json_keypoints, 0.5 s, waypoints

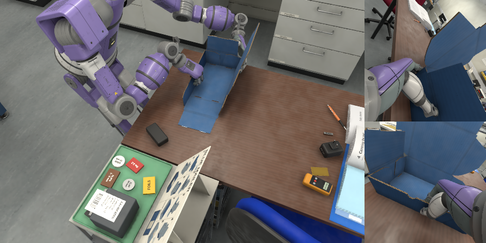R 357 123 784, -8 24 -97, 99 9 -5, 0, tips 15 38 124, 20 50 125, 5 52 125, -13 51 121. L 462 286 803, -31 -94 -13, -89 25 37, 96, tips 15 11 122, 21 -107 124, 4 -115 124, -14 -121 116. Base. Camera 768 -765 1771, -29 52 -80, 90 44 -4
{"right": {"points": [365.7, 94.1, 900.1, 346.7, 122.3, 784.6, 366.6, 124.1, 783.5], "thumb": [14.7, 37.8, 124.0], "index": [20.1, 49.6, 125.3], "middle": [4.6, 51.9, 125.0], "ring": [-12.6, 50.8, 121.0]}, "left": {"points": [499.3, 399.1, 818.3, 409.7, 300.7, 824.5, 513.4, 271.9, 781.2], "thumb": [15.0, 10.5, 122.1], "index": [21.3, -106.6, 123.9], "middle": [3.8, -115.3, 124.0], "ring": [-14.2, -120.7, 116.3]}, "base": [0.0, 0.0, 0.000]}

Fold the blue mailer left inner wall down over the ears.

{"right": {"points": [368.6, 95.8, 897.2, 347.2, 122.7, 781.8, 367.6, 124.6, 780.2], "thumb": [19.5, 66.7, 111.1], "index": [19.3, 30.8, 116.1], "middle": [4.3, 49.9, 123.9], "ring": [-11.5, 44.6, 118.0]}, "left": {"points": [489.4, 399.3, 843.5, 406.2, 295.7, 853.8, 508.5, 273.5, 803.9], "thumb": [16.3, 9.1, 122.1], "index": [21.2, -106.9, 123.8], "middle": [3.7, -115.3, 124.0], "ring": [-14.3, -120.7, 116.4]}, "base": [0.1, 0.2, 0.000]}
